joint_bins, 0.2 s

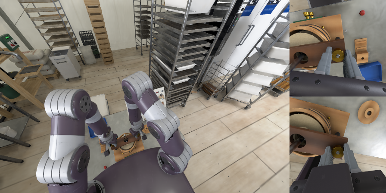R joints -22 34 8 138 14 0 -16, 301 -95 208, 0 0 -100, 39 -92 0, 29. L joints -22 38 2 140 -17 0 18, 303 89 207, 0 0 -100, 36 93 0, 29. Torso joints 852. Base. Camera 16 -31 928, 63 -27 -73, -39 -92 0

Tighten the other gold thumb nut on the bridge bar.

128 131 124 130 121 128 120 0 128 125 134 124 135 127 136 1 128 128 128 128
